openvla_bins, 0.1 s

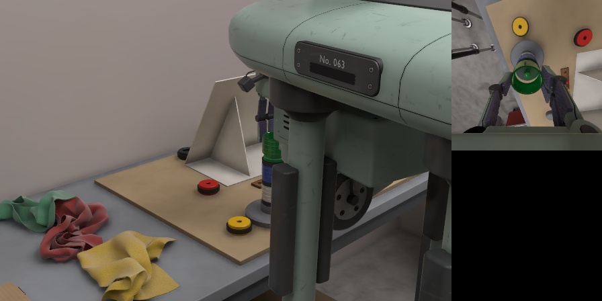R 106 -29 1249, 2 94 35, -46 -30 84, 54. Base. Camera 613, -2 -94 -35

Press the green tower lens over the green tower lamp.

128 128 128 128 128 128 95 128 128 128
